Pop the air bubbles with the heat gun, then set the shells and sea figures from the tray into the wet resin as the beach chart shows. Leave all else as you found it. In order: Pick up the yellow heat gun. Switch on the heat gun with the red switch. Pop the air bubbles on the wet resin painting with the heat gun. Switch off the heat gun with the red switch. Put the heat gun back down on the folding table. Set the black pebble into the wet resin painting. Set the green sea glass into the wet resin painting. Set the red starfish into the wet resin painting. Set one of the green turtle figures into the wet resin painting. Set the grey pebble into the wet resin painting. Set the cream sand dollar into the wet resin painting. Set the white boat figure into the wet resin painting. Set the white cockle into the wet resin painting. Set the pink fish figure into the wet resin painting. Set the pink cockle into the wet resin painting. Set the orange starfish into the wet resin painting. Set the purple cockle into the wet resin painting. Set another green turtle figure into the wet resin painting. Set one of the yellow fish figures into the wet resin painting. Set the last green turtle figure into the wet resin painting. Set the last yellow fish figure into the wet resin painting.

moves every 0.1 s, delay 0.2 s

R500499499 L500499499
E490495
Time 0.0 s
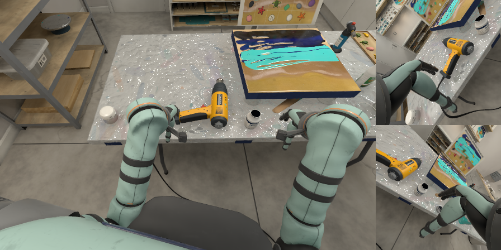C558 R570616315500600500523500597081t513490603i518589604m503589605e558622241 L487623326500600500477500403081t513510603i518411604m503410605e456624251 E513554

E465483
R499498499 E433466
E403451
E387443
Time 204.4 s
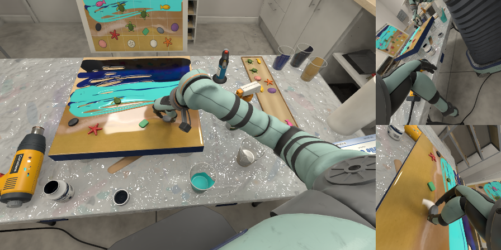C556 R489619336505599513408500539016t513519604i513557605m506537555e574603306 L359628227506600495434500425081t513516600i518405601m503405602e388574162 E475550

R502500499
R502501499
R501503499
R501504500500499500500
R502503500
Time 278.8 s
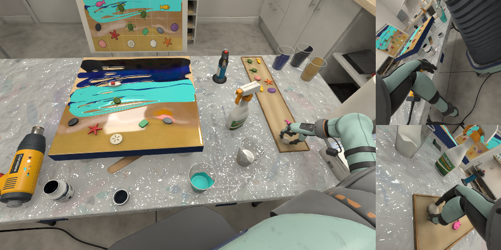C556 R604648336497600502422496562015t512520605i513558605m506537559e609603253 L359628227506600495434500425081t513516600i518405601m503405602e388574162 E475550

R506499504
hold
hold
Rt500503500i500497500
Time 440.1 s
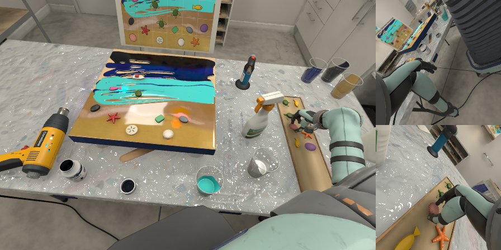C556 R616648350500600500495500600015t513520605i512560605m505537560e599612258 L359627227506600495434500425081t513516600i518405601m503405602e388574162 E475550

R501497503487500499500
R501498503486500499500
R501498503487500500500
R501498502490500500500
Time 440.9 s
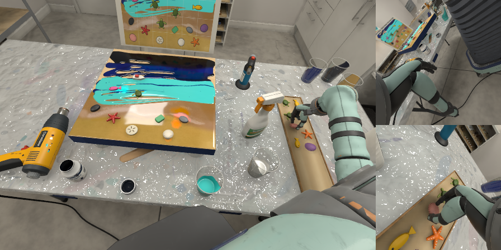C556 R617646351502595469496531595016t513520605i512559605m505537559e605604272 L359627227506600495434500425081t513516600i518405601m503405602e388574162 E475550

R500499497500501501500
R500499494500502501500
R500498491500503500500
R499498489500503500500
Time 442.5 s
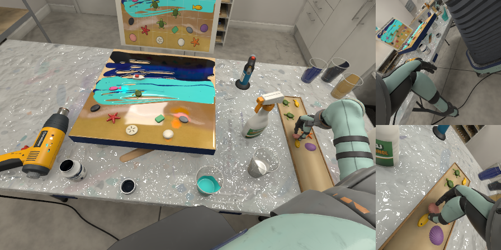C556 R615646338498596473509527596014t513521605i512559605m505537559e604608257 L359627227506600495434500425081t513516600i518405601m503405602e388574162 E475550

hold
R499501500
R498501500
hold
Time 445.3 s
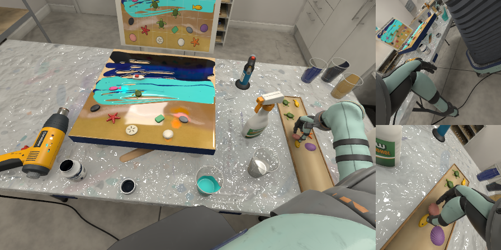C556 R614646338498597475508525596022t512515605i512564605m505536562e603609256 L359627227506600495434500425081t513516600i518405601m503405602e388574162 E475550

R501493499505487501500
R501497499504485501500
R500498500503484502500
R501499500503484502500
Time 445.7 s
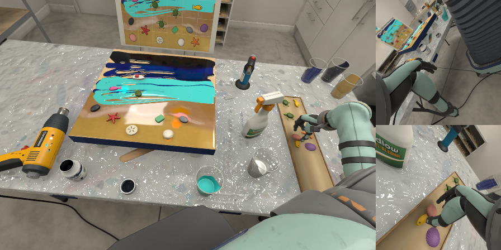C556 R614643338502598481490519598026t512513605i512566605m505536562e605607254 L359627227506600495434500425081t513516600i518405601m503405602e388574162 E475550

R501499499504484501500
R501499499504484501500e501499502
R501499499503483502500
R500499499503483502500
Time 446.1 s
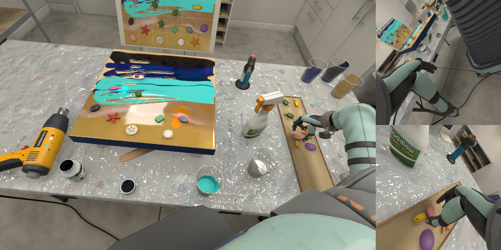C556 R614643338504599487466513593026t512513605i512566605m505536562e606606254 L359627227506600495434500425081t513516600i518405601m503405602e388574162 E475550

R500499500503484501500
R500499500503484501500
R500499499502484501500
R501499500501484501500e502497509
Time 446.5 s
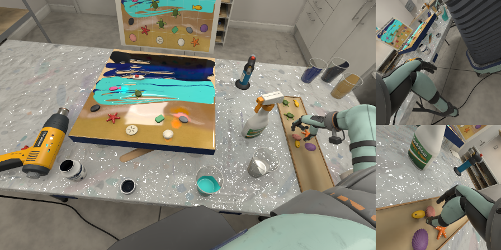C556 R614643338504600492445509583026t512513605i512566605m505536562e608605255 L359627227506600495434500425081t513516600i518405601m503405602e388574162 E475550

R501499500501484502500
R500499499501483502500
R500499499501483501500
R501500499500484501500
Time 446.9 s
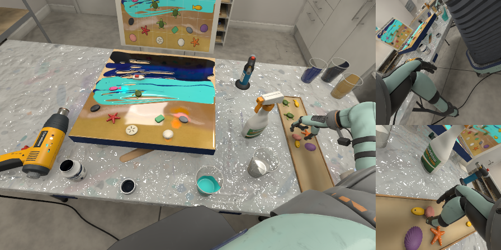C556 R614643338503600496424505565026t512513605i512566605m505536562e610602260 L359627227506600495434500425081t513516600i518405601m503405602e388574162 E475550

R501500499500484501500
R500500499501484501500
R501499500501484501500
R501499499500483501500
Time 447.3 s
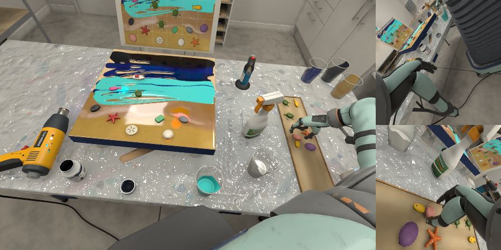C556 R614643338502600498411503546026t512513605i512566605m505536562e611600263 L359627227506600495434500425081t513516600i518405601m503405602e388574162 E475550

R500499499500484501500
R500498500500486501500
R500499499500489501500
R501499499501492501500
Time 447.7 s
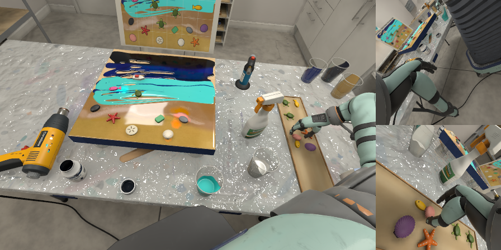C556 R614644338501600500402501522026t512513605i512566605m505536562e612597269 L359627227506600495434500425081t513516600i518405601m503405602e388574162 E475550

hold
hold
hold
R500499500t500501500i500499500
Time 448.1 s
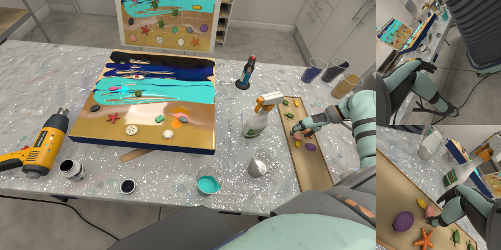C556 R614644338500600500400500510026t512513605i512566605m505536562e613596272 L359627227506600495434500425081t513516600i518405601m503405602e388574162 E475550

R501500501
R502501501
R502502500500501500500
R501502500e496504502
R501503500500501501500
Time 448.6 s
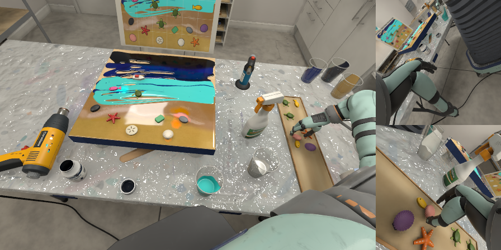C556 R615645338500600500401500510025t512513605i512566605m505536562e612596272 L359627227505600495434500425081t513516600i518405601m503405602e388574162 E475550

R501504500
R501503500
R501503500
R500503500
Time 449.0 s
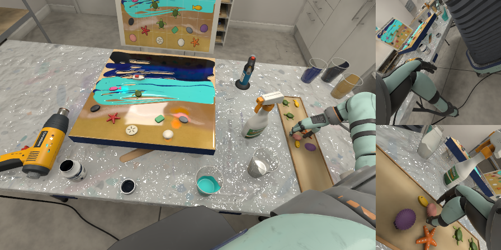C556 R615647339499600500401499512025t512514605i512565605m505536562e611597274 L359627227505600495434500425081t513516600i518405601m503405602e388574162 E475550

hold
R500500499
hold
hold
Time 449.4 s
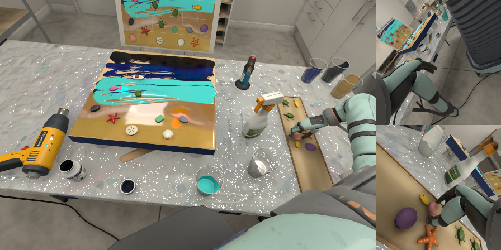C556 R615648339499600500401499511025t512514605i512565605m505536562e610598274 L359627227505600495434500425081t513516600i518405601m503405602e388574162 E475550

Rt500503500i500497500
R501499499t500505500i500495500
Rt500505500
Rt500506500i500495500
Rt500501500i500499500
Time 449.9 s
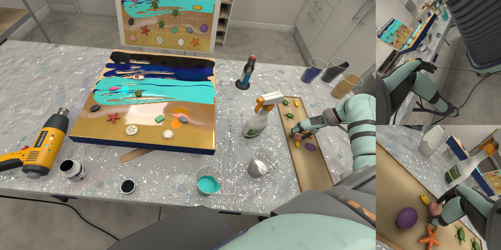C556 R615648339499600500401499511021t512516605i513562605m505536562e610598274 L359627227505600495434500425081t513516600i518405601m503405602e388574162 E475550

Rt501504499i501496499m500500499
Rm500500498
Rt501506499i501495499m500500497
Ri500496500
Rm500500498
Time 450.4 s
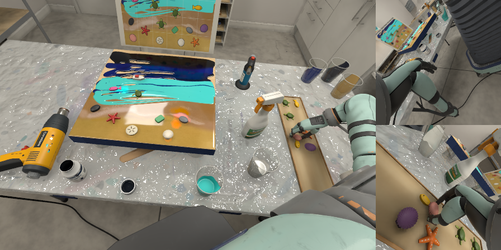C556 R615648339499600500401499511019t512517605i513561605m505536561e610598274 L359627227506600495434500425081t513516600i518405601m503405602e388574162 E475550

Rm500500498
hold
hold
hold
R500498500
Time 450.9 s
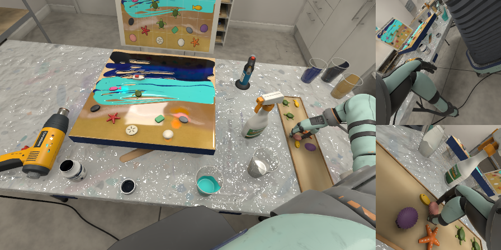C556 R615648339499600500401499511018t513518605i513561605m505536558e610598274 L359627227506600495434500425081t513516600i518405601m503405602e388574162 E475550

R500496500
R501496500
R501496500
R500496500
R500497499
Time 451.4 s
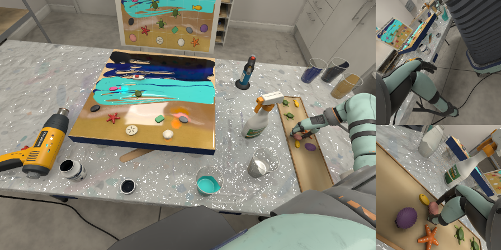C556 R615647339499600500401499512018t513518605i513561606m505536558e611597274 L359627227505600495434500425081t513516600i518405601m503405602e388574162 E475550

hold
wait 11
R500496500
R500493499
R501489499t500504499i501494499
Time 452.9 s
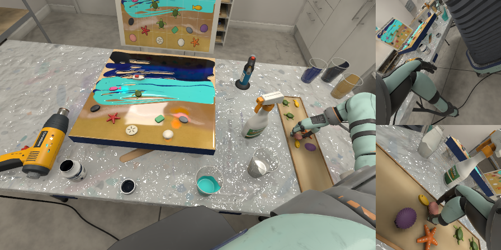C556 R615647339499600500401499511018t513518605i513561606m505536558e611597274 L359627227505600495434500425081t513516600i518405601m503405602e388574162 E475550

R501486499500500499500
R501483500
R502480502
R504478504500499500500
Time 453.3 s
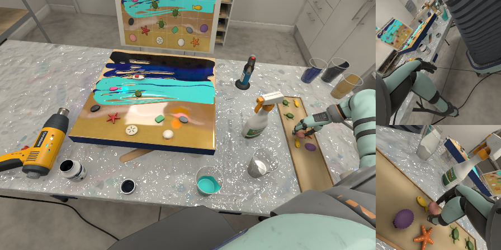C556 R615642339500600500401500511018t513517604i513561605m505536558e613595272 L359627227505600495434500425081t513516600i518405601m503405602e388574162 E475550

R505478506
R504478506500499501500
R503478506
R504479507501499500500
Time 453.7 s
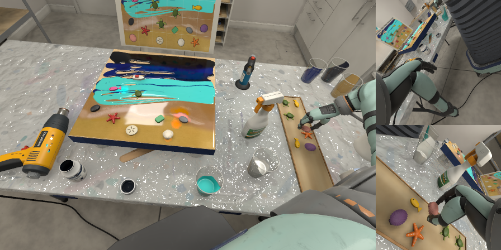C556 R617633341500600500401500510018t512517604i513561605m505536558e617589274 L359627227505600495434500425081t513516600i518405601m503405602e388574162 E475550

R504479507
R504479507501499500500
R504480508e502490510
R503479508500499500500
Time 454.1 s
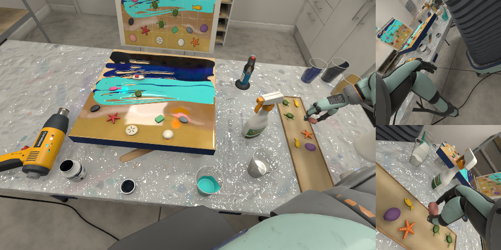C556 R619624344500600501400500509018t512517604i513561605m505536558e619583278 L359627227505600495434500425081t513516600i518405601m503405602e388574162 E475550

R502479508501498500500
R500480508
R498480509500499500500
R496480509500499500500
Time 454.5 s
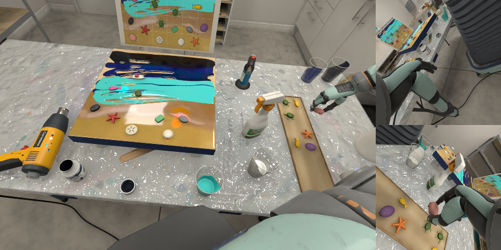C556 R620615348500600502400500507018t512517604i513561605m505536558e620577282 L359627227505600495434500425081t513516600i518405601m503405602e388573161 E475550

R493481510501499500500
R491483511501498500500
R490484511
R489486510501499500500
